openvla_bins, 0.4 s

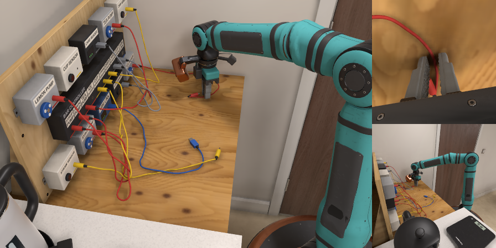R 73 -110 1247, 1 76 65, 30 62 -73, 15. Camera 738, -1 -76 -65

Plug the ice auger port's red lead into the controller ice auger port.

128 128 128 128 128 128 34
